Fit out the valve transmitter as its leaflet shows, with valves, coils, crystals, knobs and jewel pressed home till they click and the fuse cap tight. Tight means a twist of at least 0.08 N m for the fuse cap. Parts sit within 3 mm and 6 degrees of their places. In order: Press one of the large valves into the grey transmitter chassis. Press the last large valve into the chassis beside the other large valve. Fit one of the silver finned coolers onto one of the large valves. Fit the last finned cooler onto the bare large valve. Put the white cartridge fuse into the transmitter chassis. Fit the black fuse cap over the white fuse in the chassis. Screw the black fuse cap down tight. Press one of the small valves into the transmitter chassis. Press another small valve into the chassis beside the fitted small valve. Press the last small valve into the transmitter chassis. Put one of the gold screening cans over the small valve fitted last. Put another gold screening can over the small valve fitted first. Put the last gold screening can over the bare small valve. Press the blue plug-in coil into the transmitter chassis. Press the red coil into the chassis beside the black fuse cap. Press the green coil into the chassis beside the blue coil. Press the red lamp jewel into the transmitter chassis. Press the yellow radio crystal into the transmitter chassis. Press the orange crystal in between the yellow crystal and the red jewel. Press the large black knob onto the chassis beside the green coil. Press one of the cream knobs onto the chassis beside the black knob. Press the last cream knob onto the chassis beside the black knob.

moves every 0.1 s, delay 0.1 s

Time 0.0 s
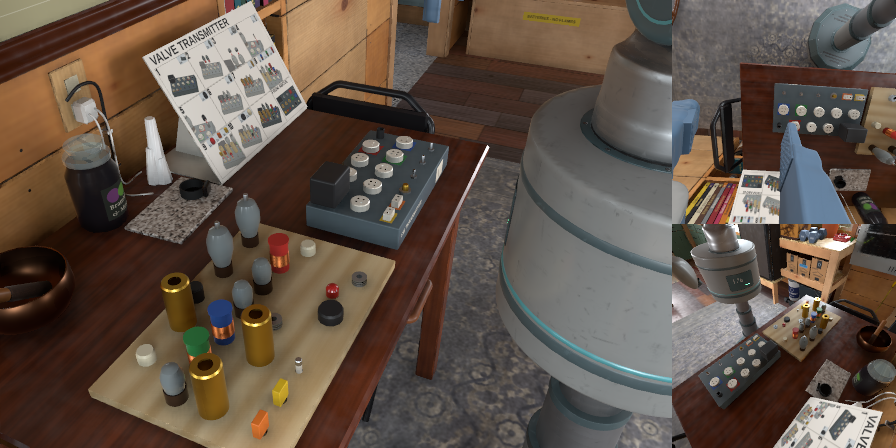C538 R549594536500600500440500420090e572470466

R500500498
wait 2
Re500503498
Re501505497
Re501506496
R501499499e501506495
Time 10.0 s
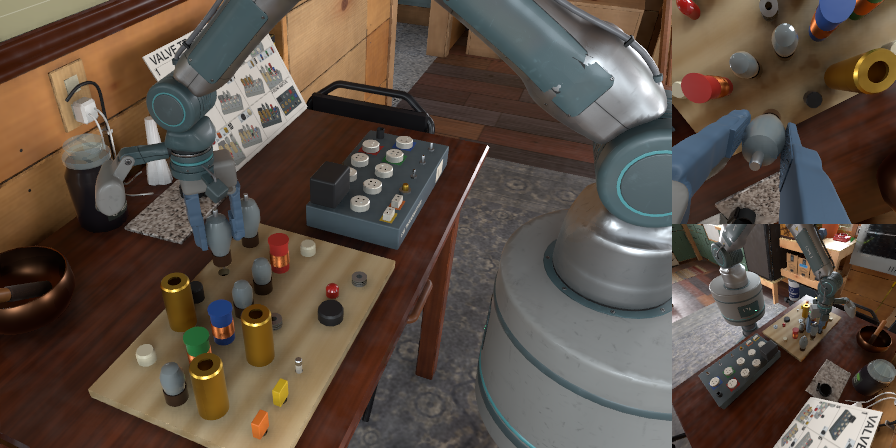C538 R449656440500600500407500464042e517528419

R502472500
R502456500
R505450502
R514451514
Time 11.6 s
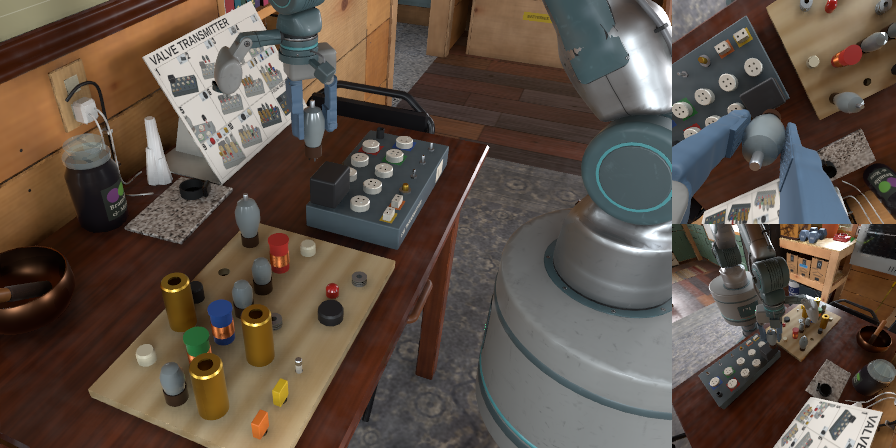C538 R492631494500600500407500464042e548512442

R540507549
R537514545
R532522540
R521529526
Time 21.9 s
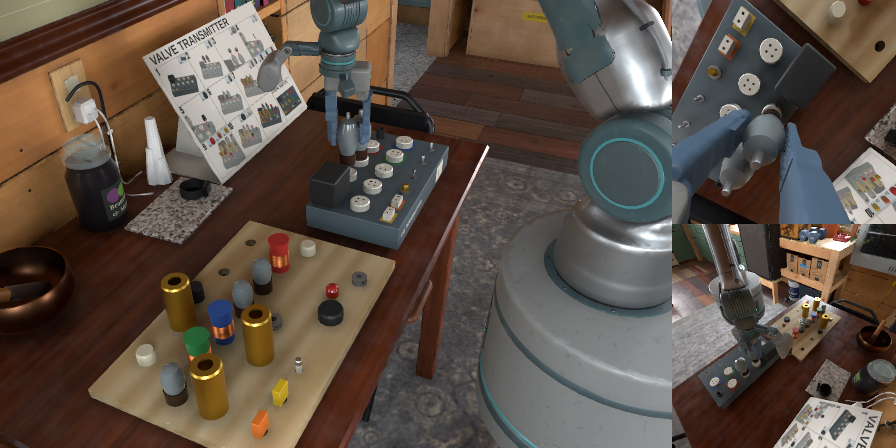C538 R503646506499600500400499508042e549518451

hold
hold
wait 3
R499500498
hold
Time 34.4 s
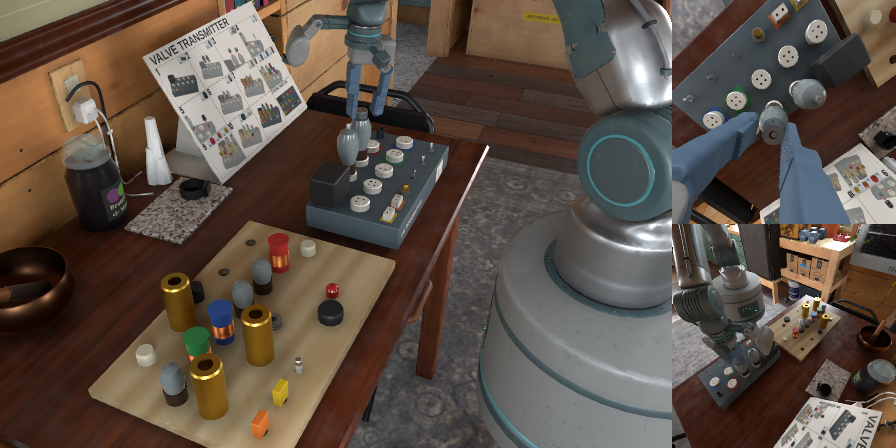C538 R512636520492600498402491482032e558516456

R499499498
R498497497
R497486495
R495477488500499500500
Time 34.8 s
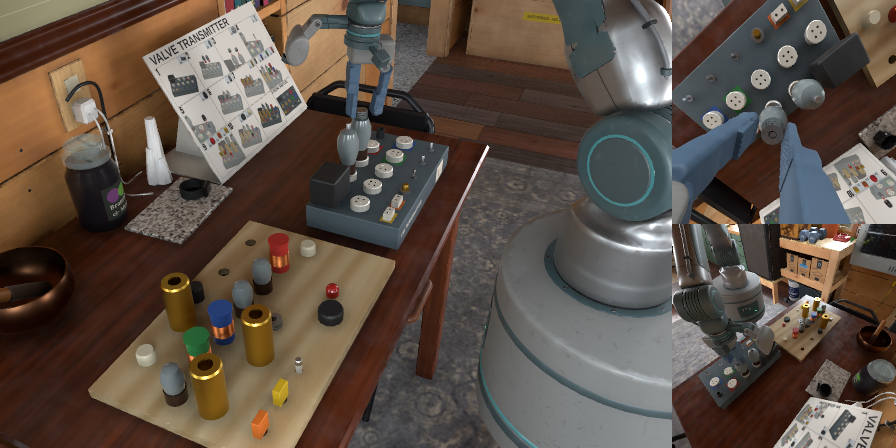C538 R512635520492600498402491482032e558515454

R491478469
R486489450500498500504
R482501438500497500500
R480509436500497500500
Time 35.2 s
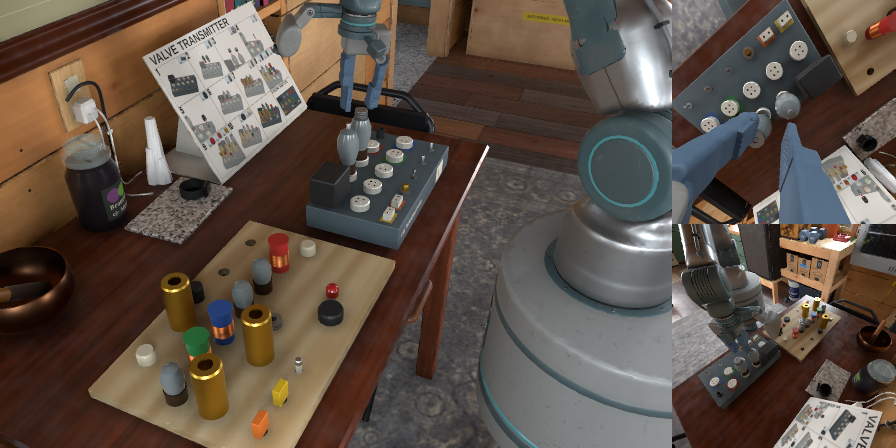C538 R507628506492600499403491479033e558508443

R480512435500497500497
R480511435499497500500
R478511435499497500500
R477512435499497500500
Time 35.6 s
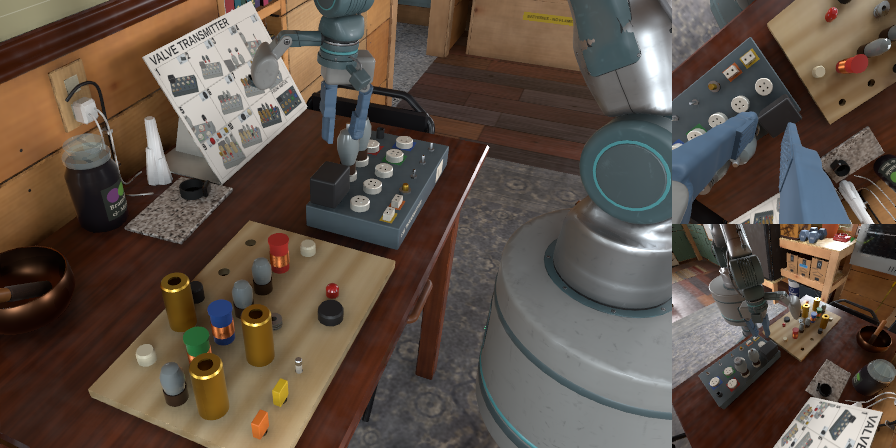C538 R498633479492600499403492475033e553504432

R476512435499497501500
R476512435499497501500
R477511436499497501500
R478509436499497500500
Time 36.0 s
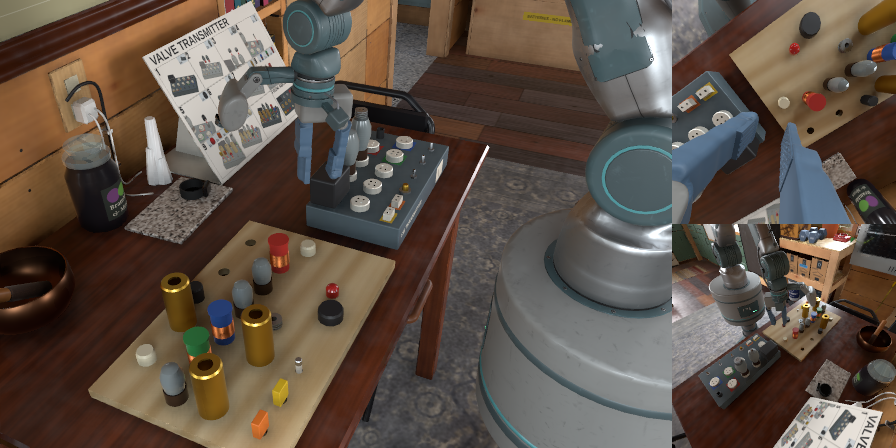C538 R488637453492600498405492471033e547503421

R480509437499497500500
R481511438499497501500
R481514439499497501500
R481516441
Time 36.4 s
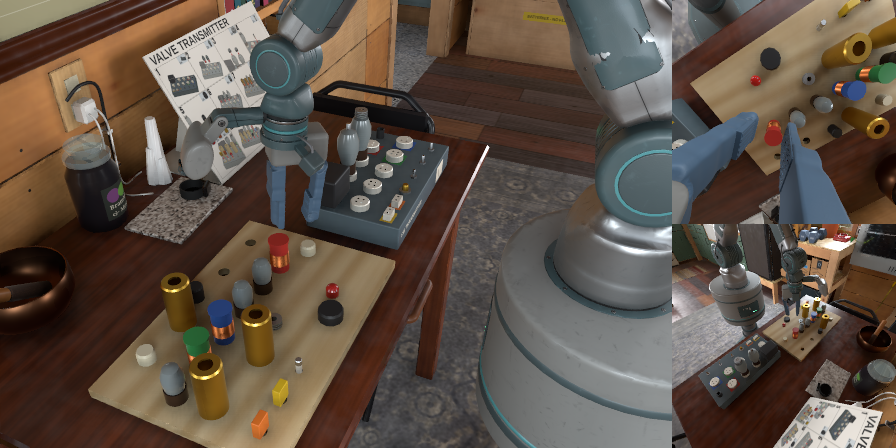C538 R480641427492600498406492467033e541504410

R484518453499498501500
R489519468
R495513484
hold
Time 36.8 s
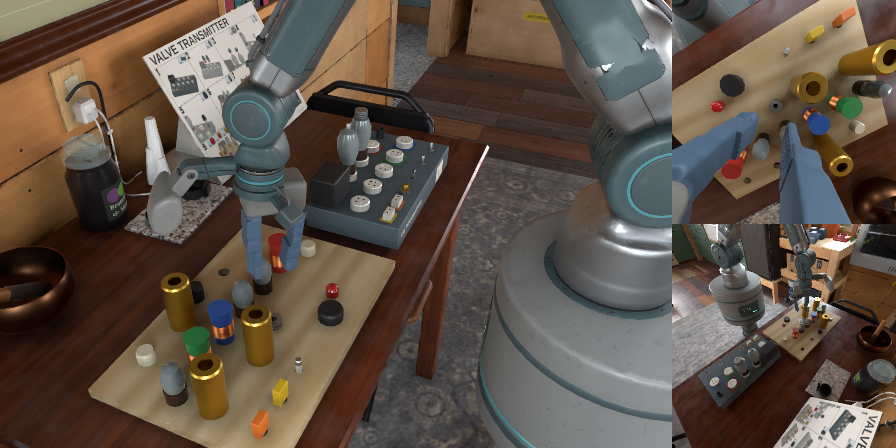C538 R474648410492600498407492465033e534508404

hold
hold
hold
hold
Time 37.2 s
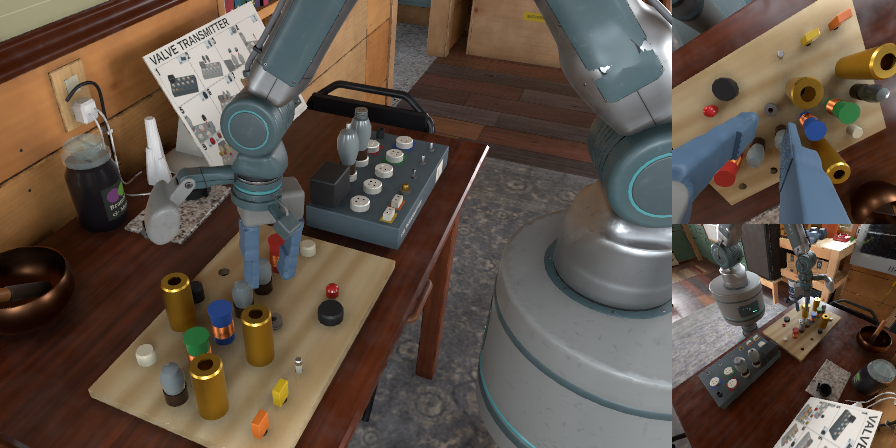C538 R473649410491600497407491465033e534508404

R501500501
R502500502
hold
hold
hold
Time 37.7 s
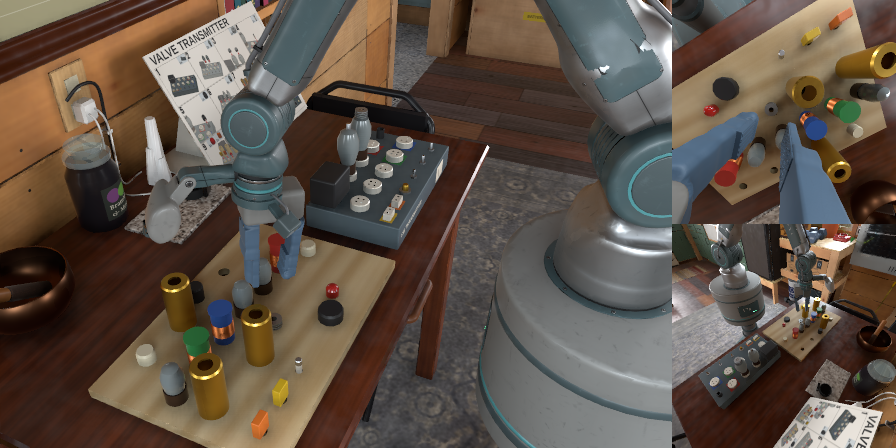C538 R474649410491600497407491465033e534508404

R502504500500499499500
R504509500
R503518500
R502525500
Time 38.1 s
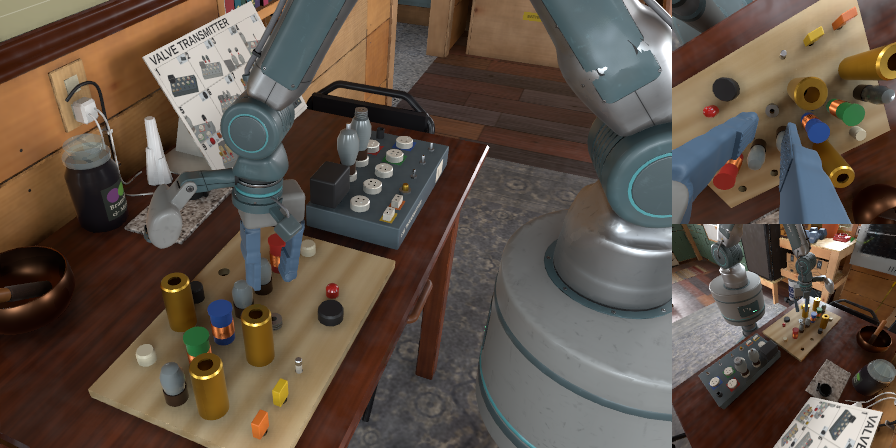C538 R474652410493600497407492464033e532510404

R501529501
R502529501
R502526501
R502523501500500501500
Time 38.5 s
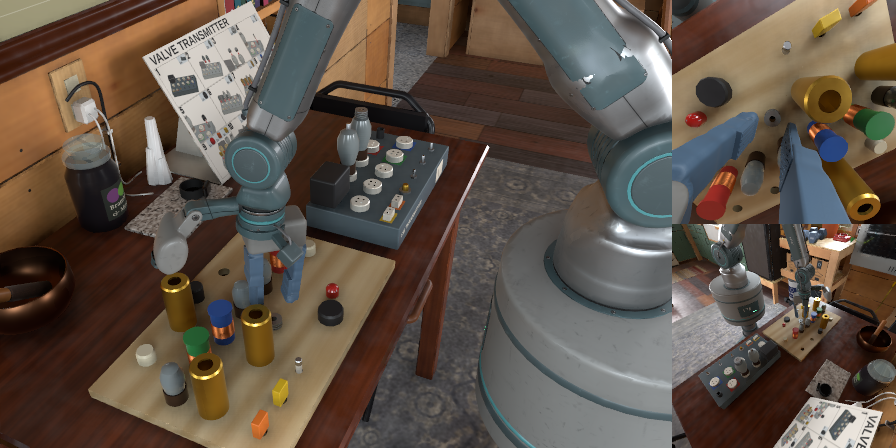C538 R474664410493600497407492464033e524517406

R501514501
R502506501
hold
hold
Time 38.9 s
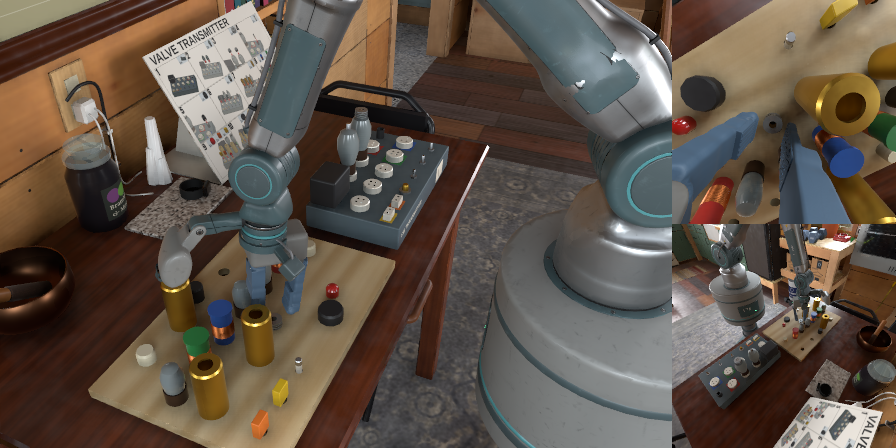C538 R474667411492600497407492465033e522519406

R501504499
R501508498
R501512498
R501513500
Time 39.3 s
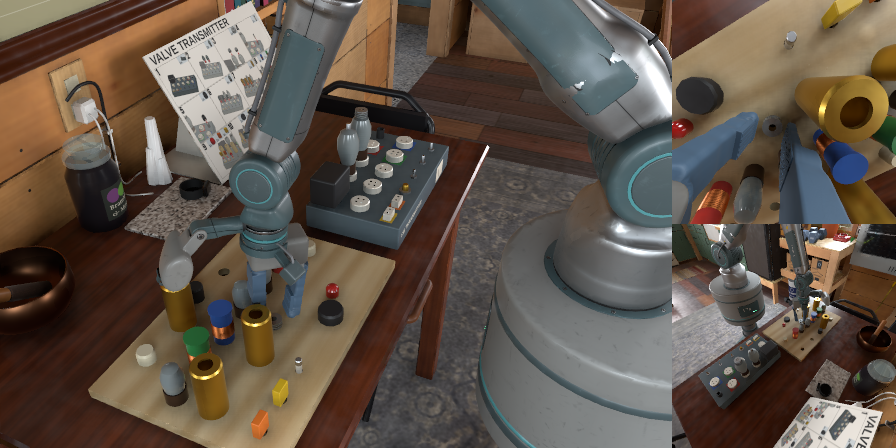C538 R474670410492600497407492464033e520521406

R502510501
R504506502
hold
hold
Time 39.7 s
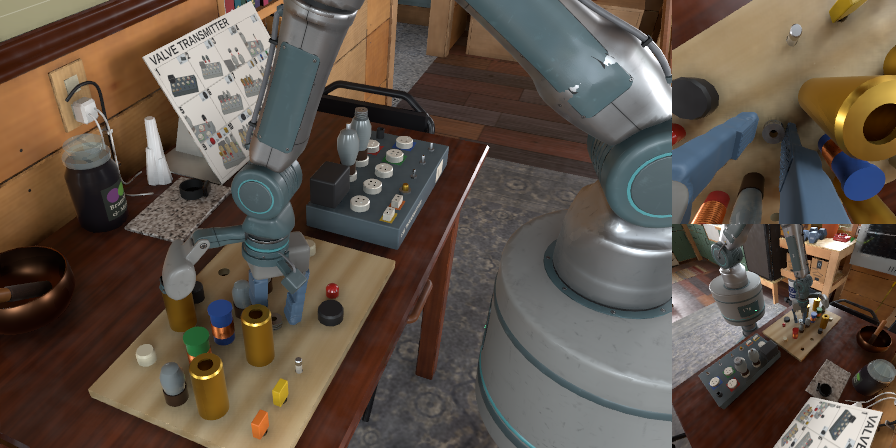C538 R475673410492600497407492465033e519523407

hold
R501500500500501500484
hold
hold
hold
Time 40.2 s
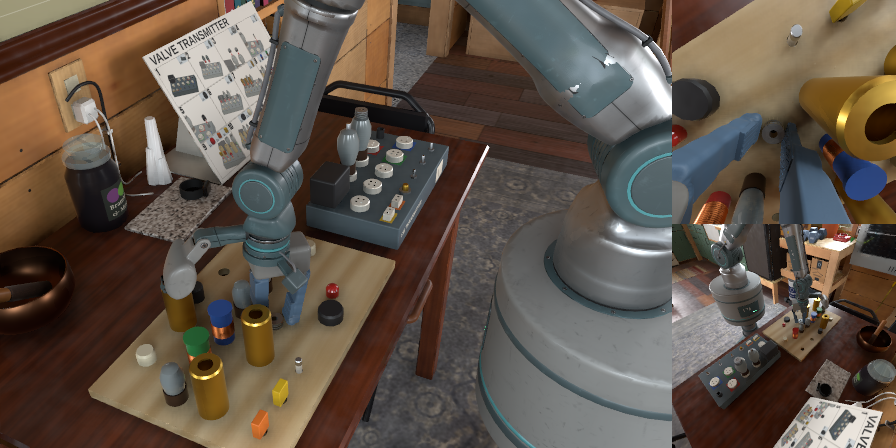C538 R475673410492600497407492465025e519523407

hold
hold
R501498500500500500492
R500495500
R501491500
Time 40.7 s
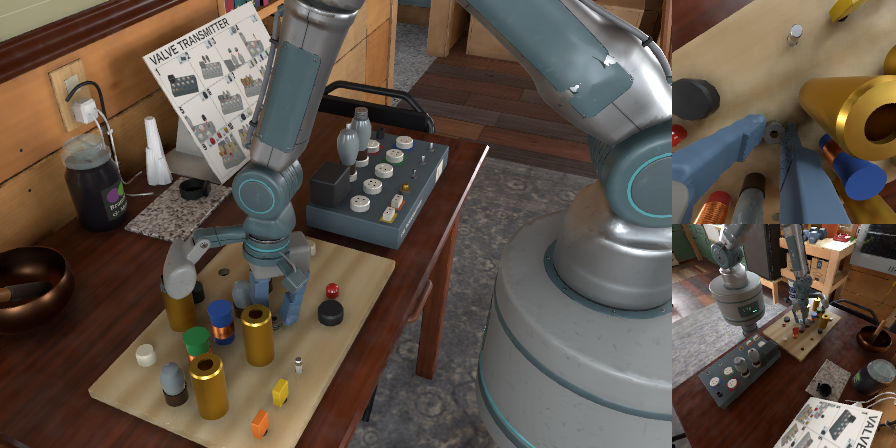C538 R475672410492600497407492465024e519522407

R502488500
R502490500
R501495500
hold
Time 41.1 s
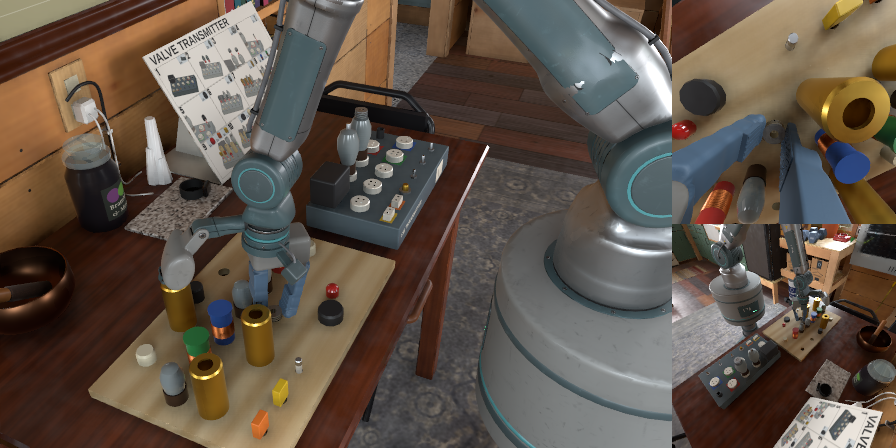C538 R475668410492600497407492465024e522519406

hold
R502487500
R503473503
R507460514
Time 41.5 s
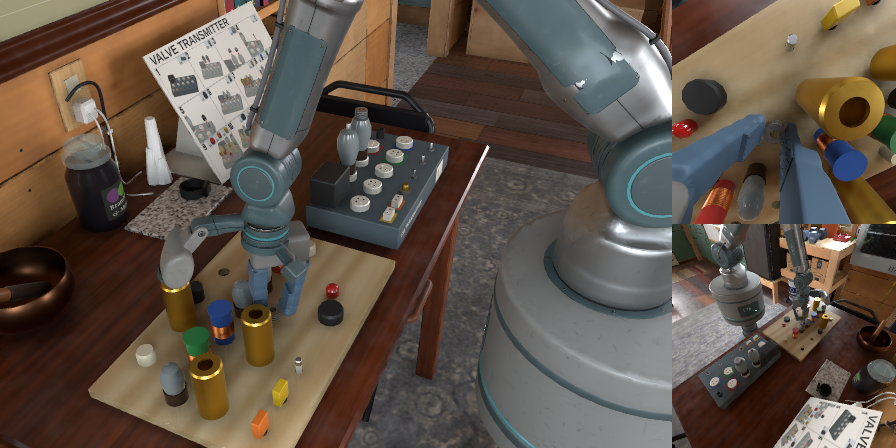C538 R475665410492600497407492465024e525516406

R512458527500501500500
R515464542500502500500
R516475553500503500500
R517481558500503499500
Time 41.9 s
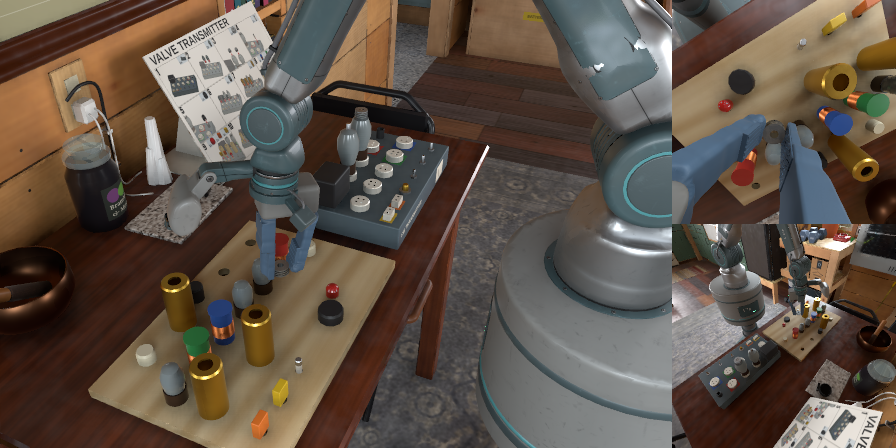C538 R480649423491600497406491467024e538507412

R518482558500503499500
R519484558501503500500
R520486558501504500500
R520487559
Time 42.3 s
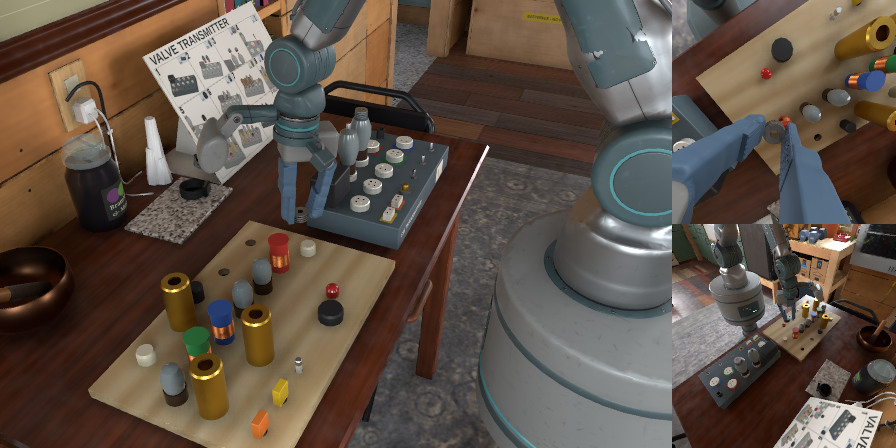C538 R487642447491600497405491471024e546504422

R519487559501503499500
R518487560501503499500
R517486561501504500500
R516487561501503500500
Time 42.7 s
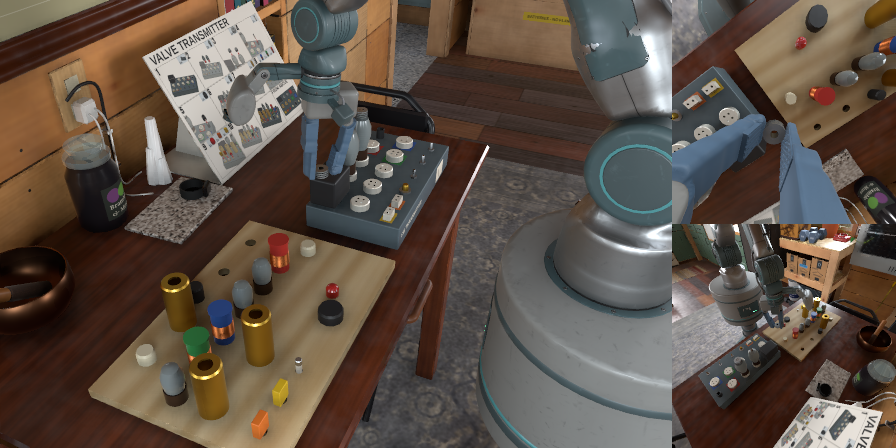C538 R495636471491600497404491475024e552504432

R517488559501503500500
R519490557501503499500
R520492553501503500500
R516499542501502500500
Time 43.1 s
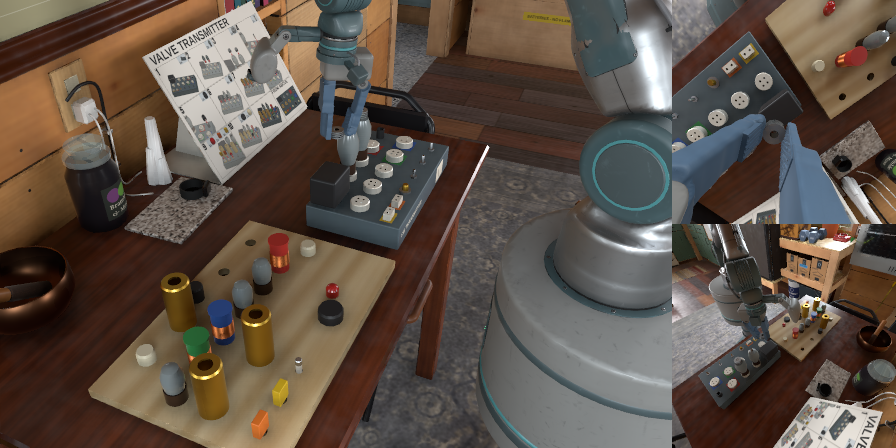C538 R502630495491600498403491480024e556507442

R510506529501502500500
R504507514
hold
hold
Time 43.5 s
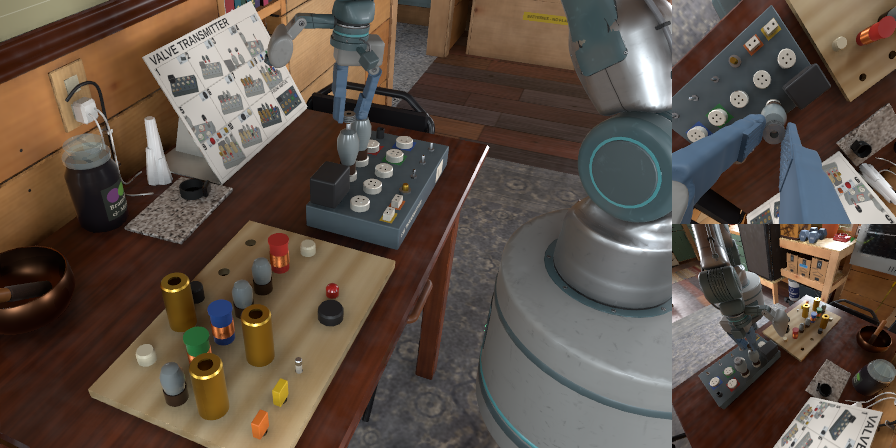C538 R506632506491600498402491482024e556510446

hold
hold
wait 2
R500500498
hold
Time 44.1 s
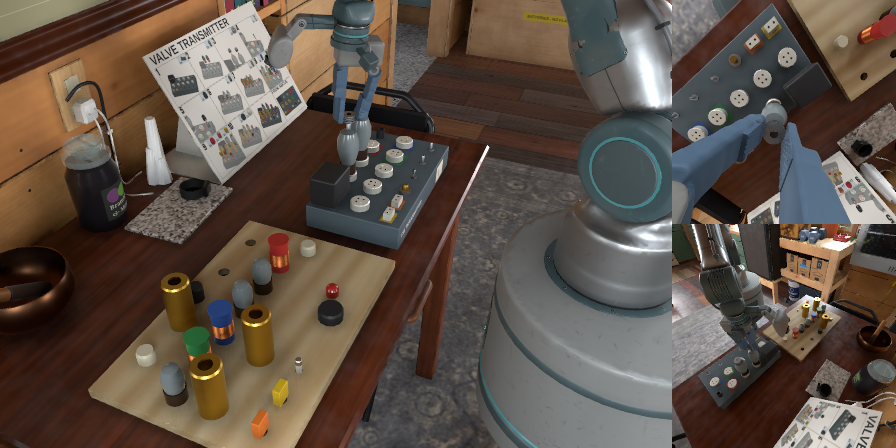C538 R506632505491600498402491482024e556510446

hold
hold
R500503499
R501504499
R501505500
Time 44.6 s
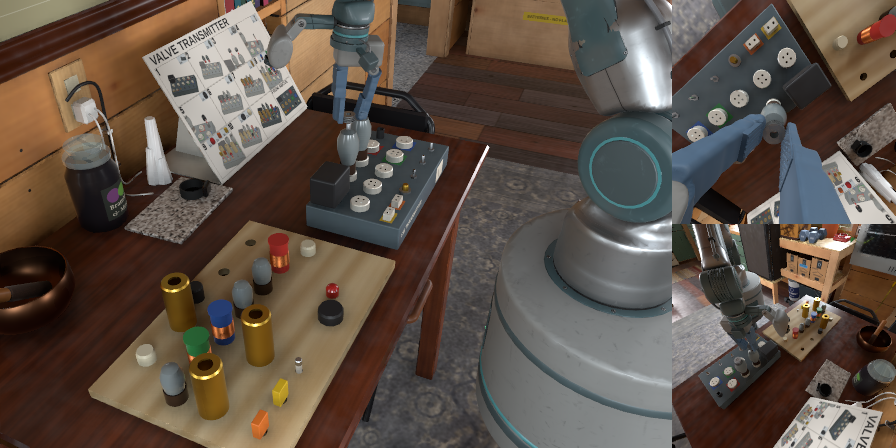C538 R505632505491600498402491482024e556510446

R501504499
R500504499
R500503498
hold
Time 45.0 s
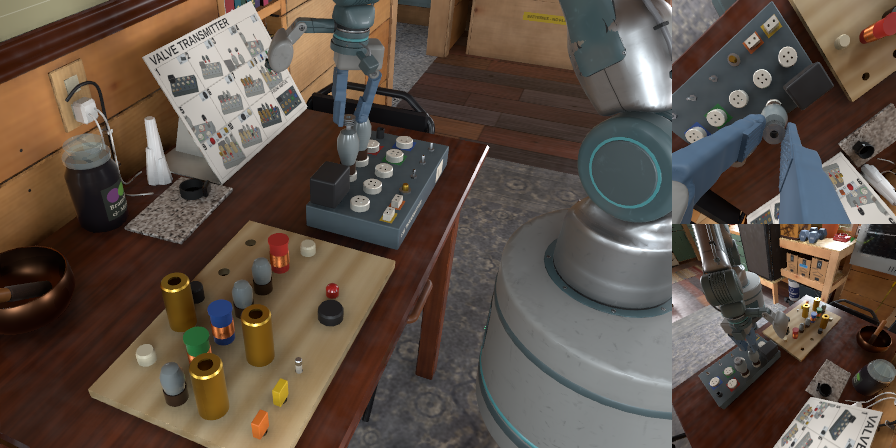C538 R505634505491600498402491482024e556511447

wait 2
R500501499
hold
R500503498
R500503498
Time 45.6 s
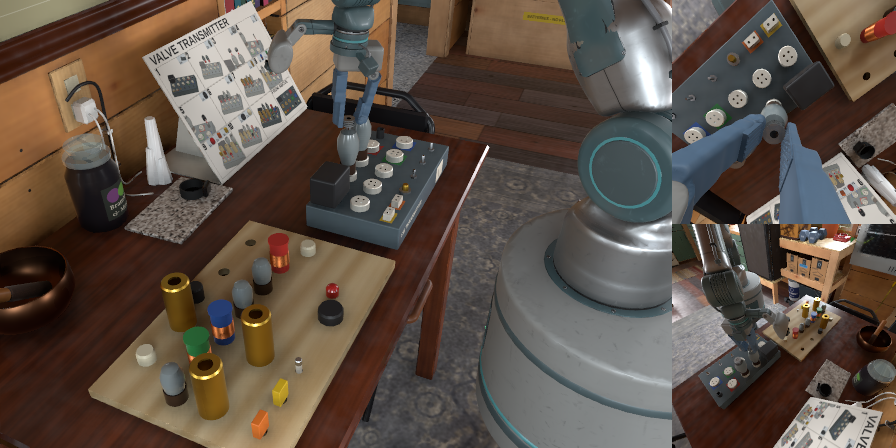C538 R505634505491600499402491482024e556511447

R500503498
hold
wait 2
R501502500
R501504500
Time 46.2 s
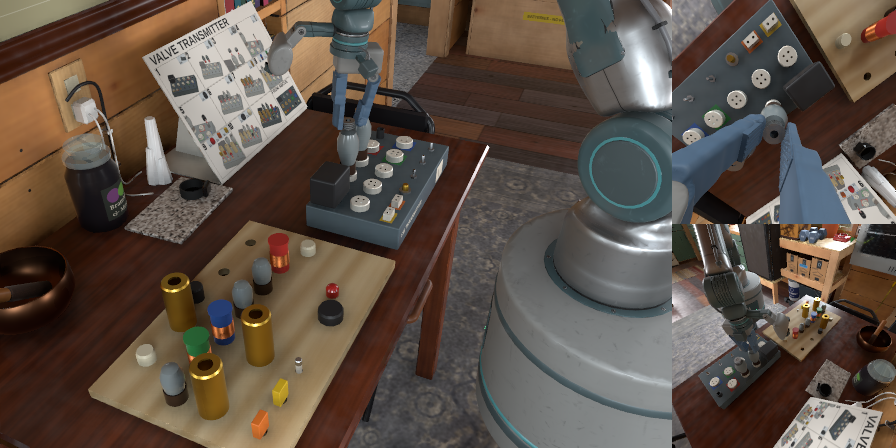C538 R505635505491600498402491482024e555511447

R501505499
R501505498
hold
hold
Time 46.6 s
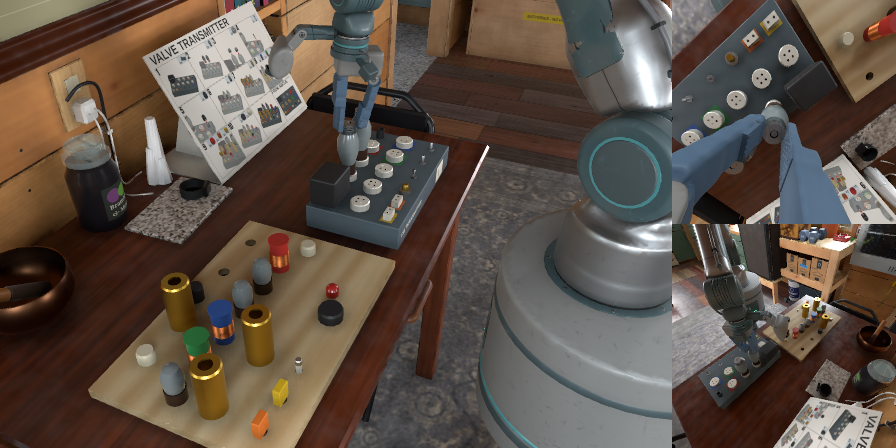C538 R506637506491600499402491482024e555512448

hold
R500501499
R499501499500500500515
R499501499500500500508
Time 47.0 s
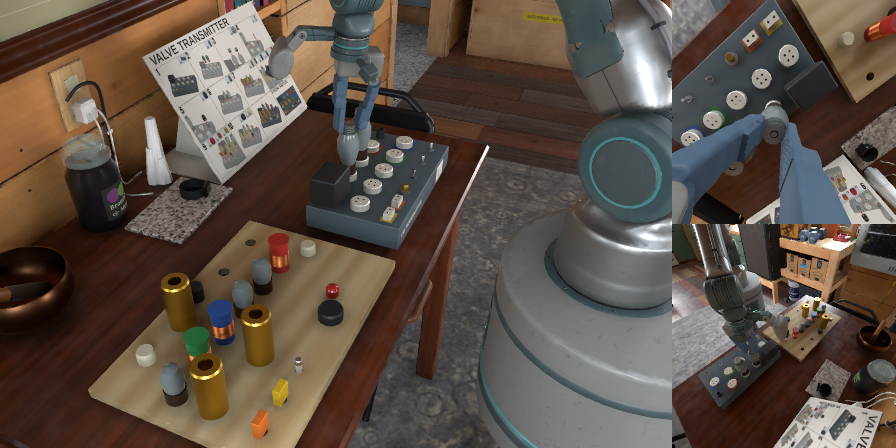C538 R505637505491600498402491482024e555512448

hold
hold
hold
hold
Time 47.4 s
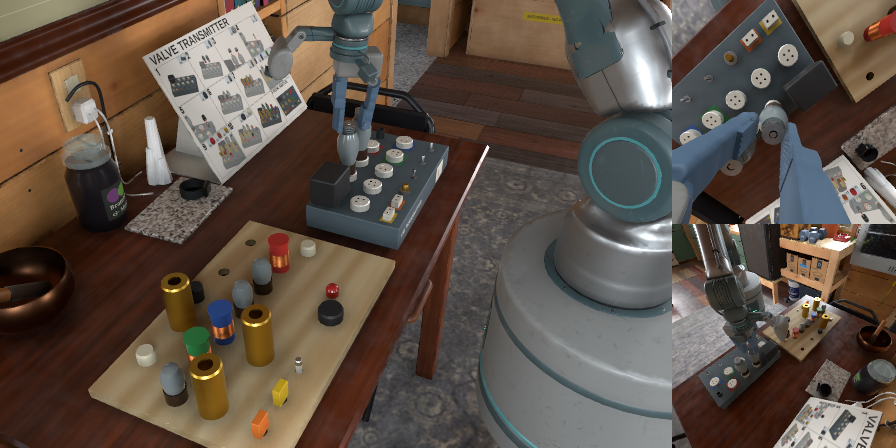C538 R505637505491600498402491482032e555512448

hold
R500499498
R499497497
R498486493
R498476486500499500500
R496477466
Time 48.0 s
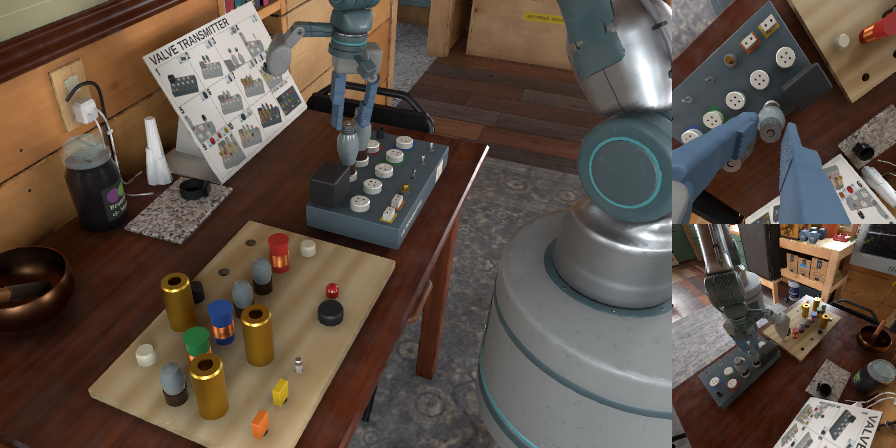C538 R504631503491600498402491481032e556509445

R494489446500498499486
R491500435500497499500
R490505435500497499500
R490510435500497500500
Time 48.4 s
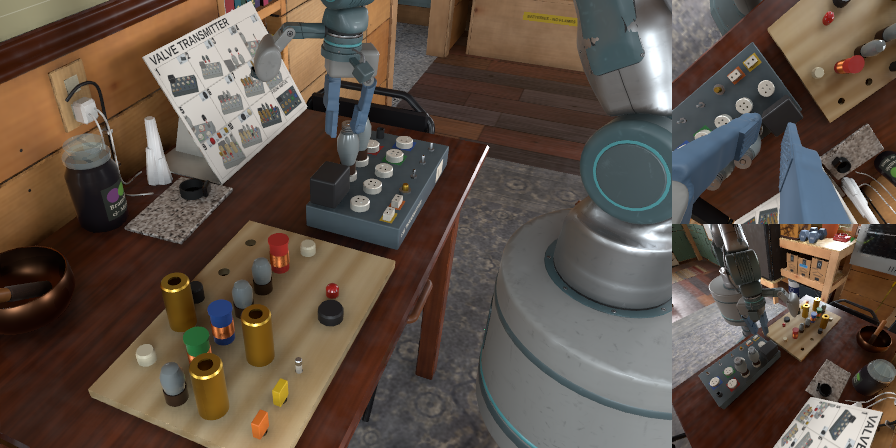C538 R501629479492600499403492478018e557502431

R490513433500497500500
R491515431499497499500
R491515430499497499500
R491515429499497500500
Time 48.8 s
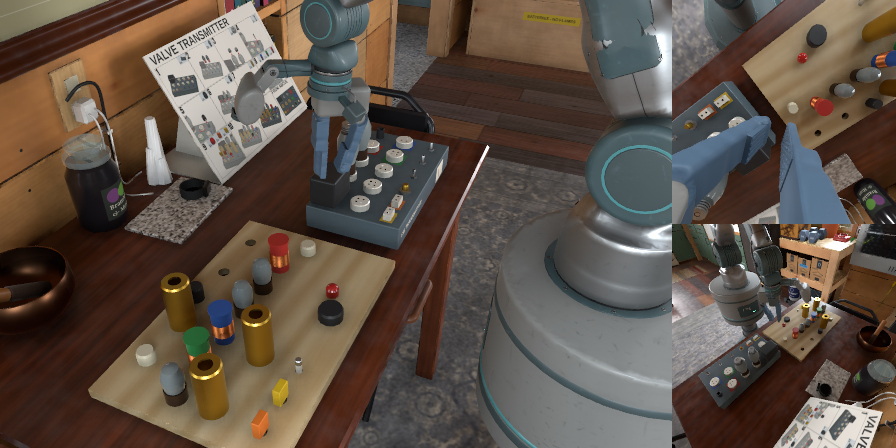C538 R497635452494600499404494474018e554500420

R490513429499497500500
R490512429499497500500
R490512430499497500500
R491513431499497500500
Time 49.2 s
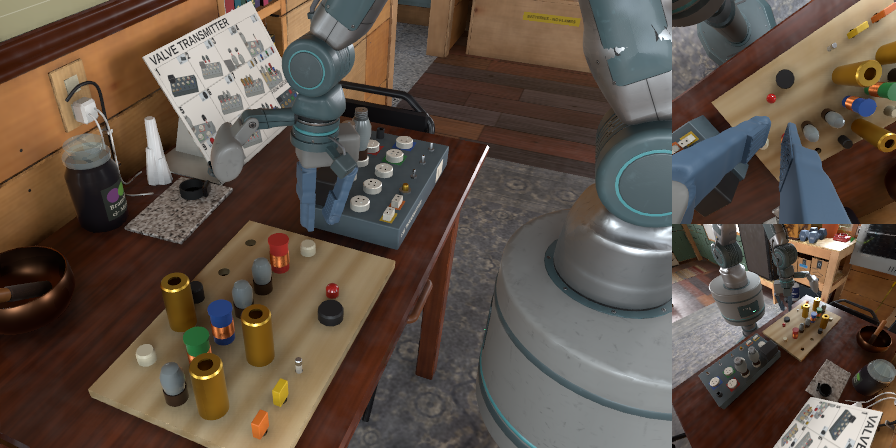C538 R492640423494600499405494470018e550499408

R492513433499497500500
R491513435499497500500
R491514438499497500500
R492516450
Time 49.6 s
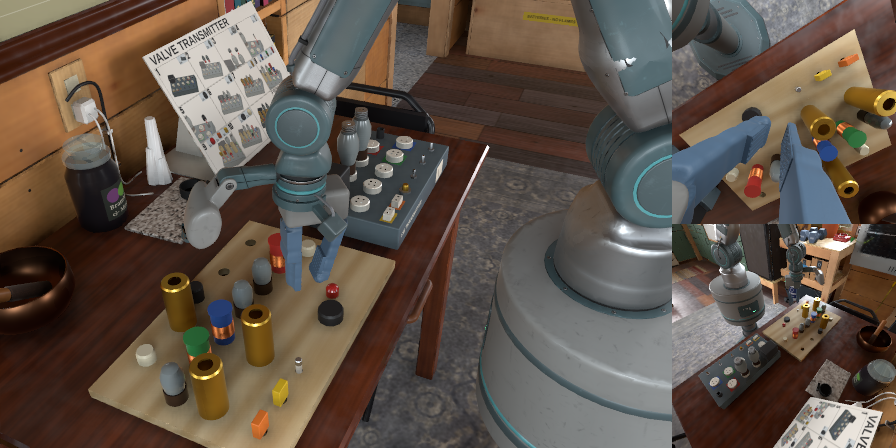C538 R488645396495600500406495466018e543502396

R494517466498498500500
R497512484
R499505495
hold
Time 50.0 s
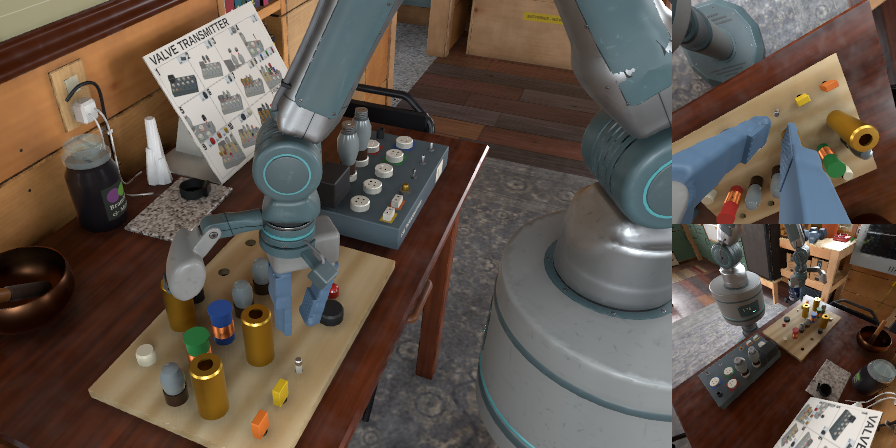C538 R486649387495600498407495464018e539505392

hold
R501501500500500500500
hold
R501503502
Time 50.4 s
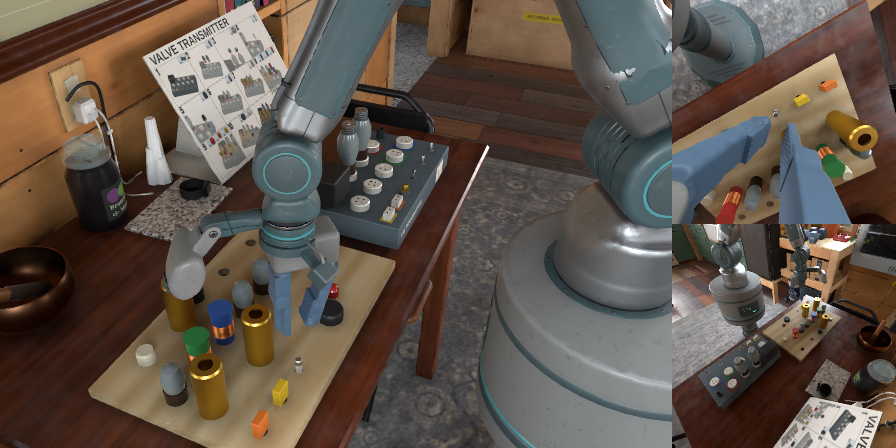C538 R486649387495600498407495465018e539505392

R502506504
R501516505
R500530504
R499536501
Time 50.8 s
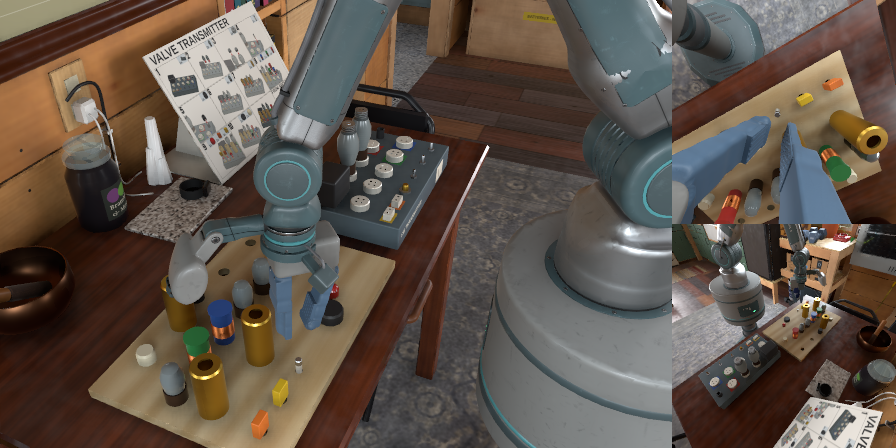C538 R486656389495600498407495464018e533508392

R500531499
R501519499
R502508500
hold
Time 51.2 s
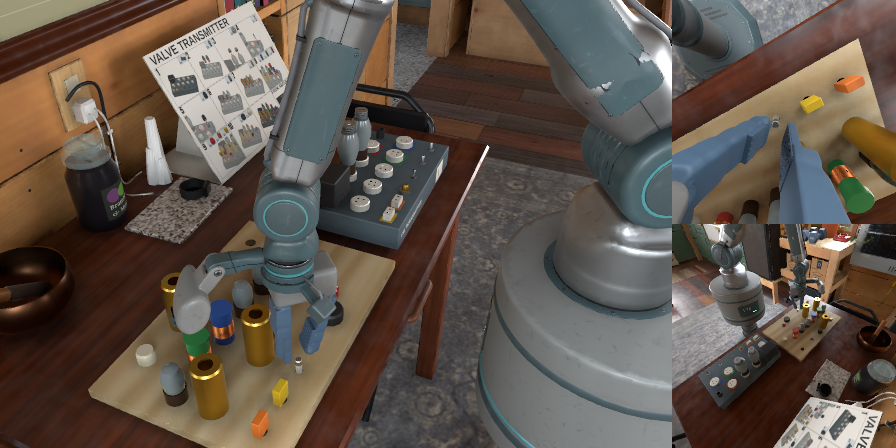C538 R486665388496600498407495465018e526514392

hold
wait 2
R502500501
hold
R502500501
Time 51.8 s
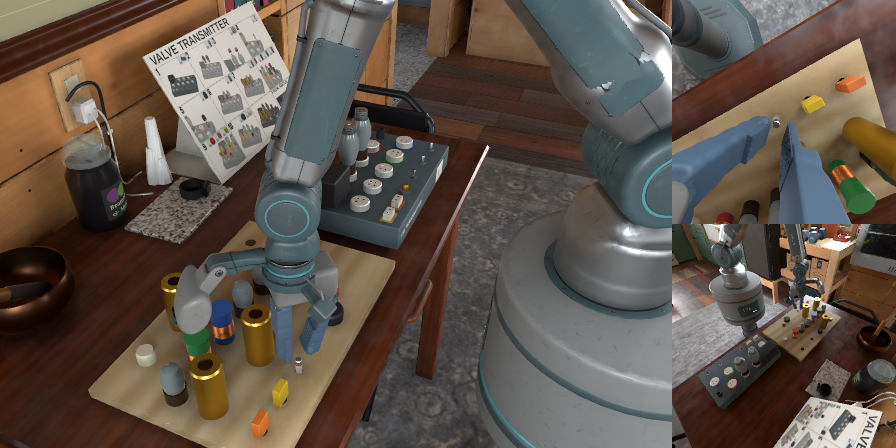C538 R486664389495600498407495465018e527514392

hold
hold
R502504500
R503508500
R502510500
